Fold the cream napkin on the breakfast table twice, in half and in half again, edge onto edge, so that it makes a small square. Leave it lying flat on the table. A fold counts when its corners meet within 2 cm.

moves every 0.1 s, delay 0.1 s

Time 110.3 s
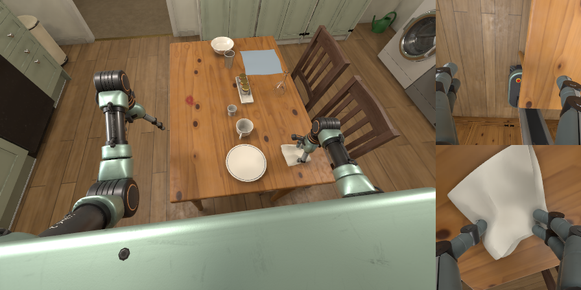C562 R600697344501600502529498596059t500463645i512540646m488540646e594619265 L427652349500600500599500512126t500575645i512426647m488426647e436617274

R500481499t500493500i500504500m500504500
R502477498t500495500i500503500m500503500
R505470498t500494500i500505500m500505500
R509464499
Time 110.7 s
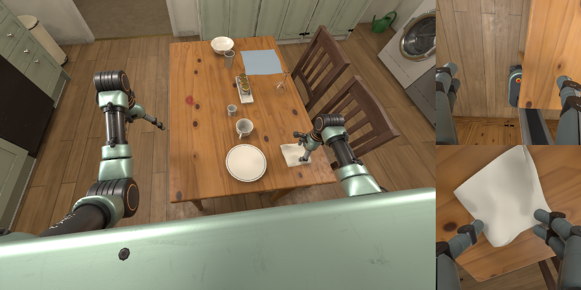C562 R600691343501600502529498596067t500458645i512542646m488542646e597618264 L427652349500600500599500512126t500575645i512426647m488426647e436617274

R518460498t500493500i500506500m500506500
R526461495t500497500i500503500m500503500
R533464492t500493500i500508500m500508500
R535469492i500506500m500506500
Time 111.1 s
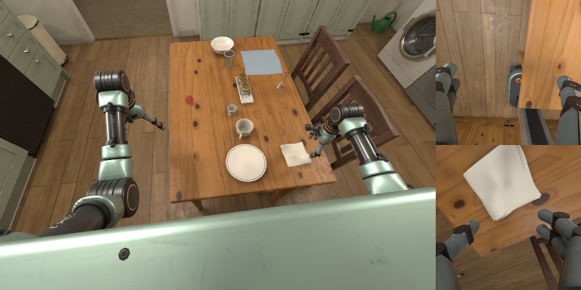C562 R607675343501600502529498596078t500452645i512547646m488547647e608611262 L427652349500600500599500512126t500575645i512426647m488426647e436617274

R524481494
Rt500498500
hold
hold
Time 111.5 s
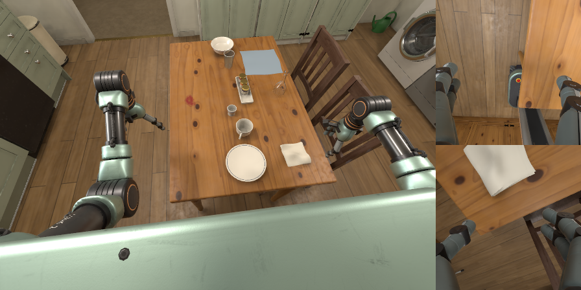C562 R617667341500600502529498596088t500447645i512552646m488552647e618601260 L427652350500600500599500512126t500575645i512426647m488426647e436617274

R499498499
hold
hold
hold
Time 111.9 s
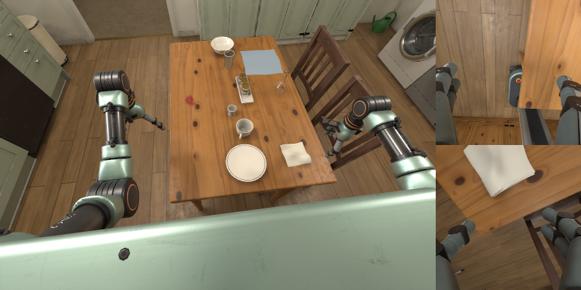C562 R617667341501600502529498596089t500446645i512552646m488552647e618602260 L427652349500600500599500512126t500575645i512426647m488426647e436617274

hold
hold
hold
hold
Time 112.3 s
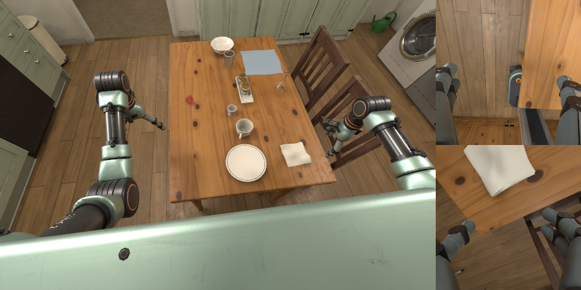C562 R617667341501600502529498596089t500446645i512552646m488552647e618602260 L427652349500600500599500512126t500575645i512426647m488426647e436617274

hold
hold
hold
hold
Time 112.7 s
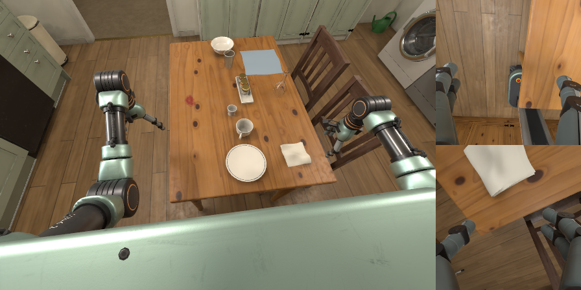C562 R617667341501600502529498596089t500446645i512552646m488552647e618602260 L427652349500600500599500512126t500575645i512426647m488426647e436617274

done
